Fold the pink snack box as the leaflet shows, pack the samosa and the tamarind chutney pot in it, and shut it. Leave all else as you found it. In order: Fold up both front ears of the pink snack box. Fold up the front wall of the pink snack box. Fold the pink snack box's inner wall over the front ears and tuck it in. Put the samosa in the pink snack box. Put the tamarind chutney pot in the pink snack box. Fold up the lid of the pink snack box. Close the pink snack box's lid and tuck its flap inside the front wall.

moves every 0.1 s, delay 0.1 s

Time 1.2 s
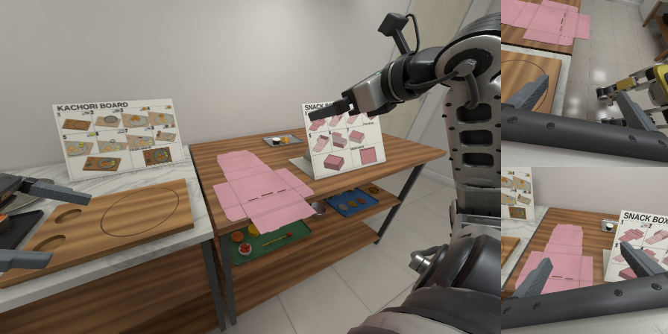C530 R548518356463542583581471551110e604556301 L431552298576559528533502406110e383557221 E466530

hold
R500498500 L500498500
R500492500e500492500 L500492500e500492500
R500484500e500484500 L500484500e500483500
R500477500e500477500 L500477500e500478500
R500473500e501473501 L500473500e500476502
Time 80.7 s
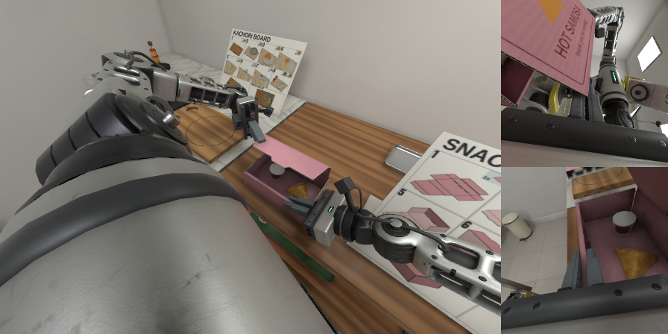C549 R524598306433547558565500576009e597539222 L507571330533510406487402485002e435533345 E556549

L498516497525500479500
L498515498524500480500
L498512499520499484500
L499508499515499488500
L500504500508500493500
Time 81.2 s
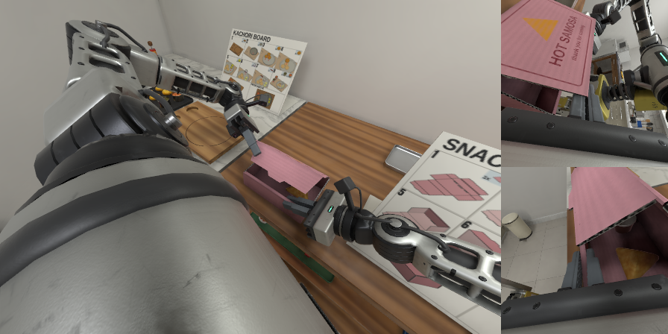C549 R524598306433547558566500576009e597539222 L506578328541534416456426449002e430522342 E556549

L500501501
hold
hold
L500504501505499496500
L500508501510499492500
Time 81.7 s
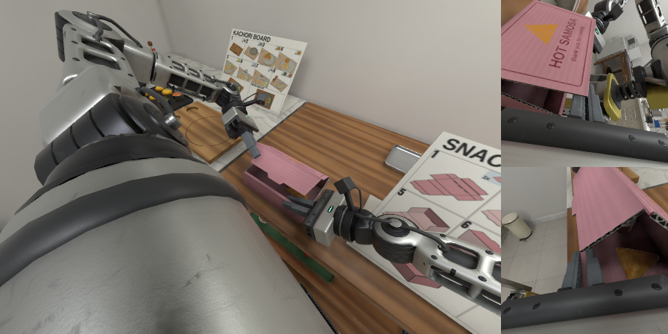C549 R524598306433547558566500575009e597539222 L506580328543537418452433444002e430521341 E556549

L500512501514500488500
L501514502517500485500
L501516502519500484500
L501517503519499484500
L502520504518499485500
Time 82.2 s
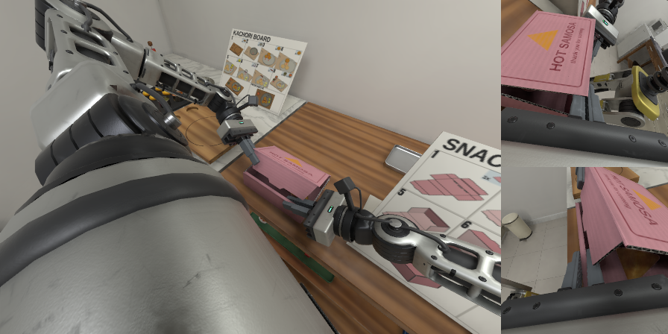C549 R524598306433546558566500575010e598539222 L506586329554546430438465429002e428516339 E556549

L503526506517499487500
L503526505515499491500
R500499500501499499514 L503524505511499494500
R500499499500499500508 L502509502506500497500
R501498498
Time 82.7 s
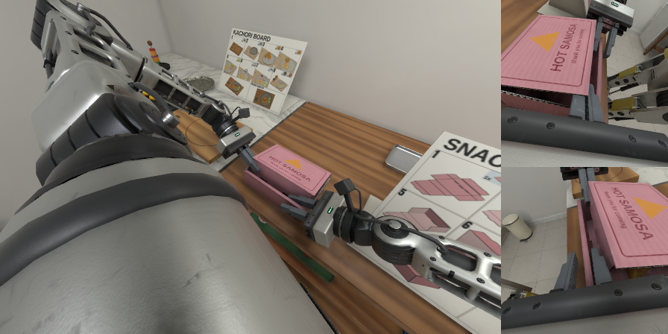C549 R524598306433546558566500575017e597540221 L507595330562550440435491425002e427518339 E556549

R506494494
R513488489
R516478486
R515468488
R509462495499501500500
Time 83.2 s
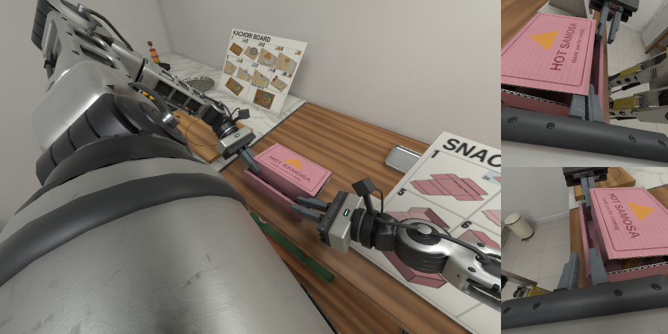C549 R530589301433547558566500575017e602531214 L507595330562550440435491425002e427518339 E556549

R504462504496503500517
R503474520490510502500 L499499499
R505487534484517503516 L499498498
R507499541481521503500 L498497498500499501500
R508506542481522503513 L498497498
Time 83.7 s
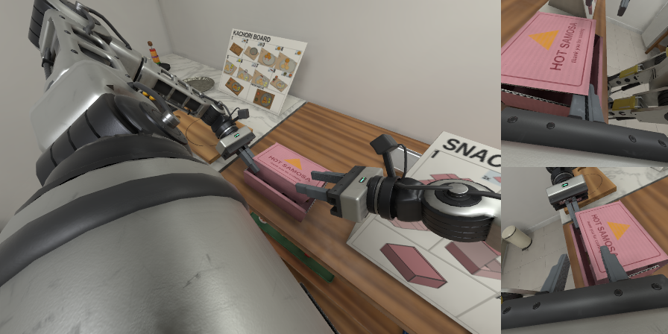C549 R533578312444557560580517557051e593509225 L507594329562550440435490425002e427517338 E556549

R508512541483522503500 L498498498500500501500
R509517539486521502506 L498498498
R508521532490517500500
R506523523494513499500 L500500500500500500500
R503522512497507499500
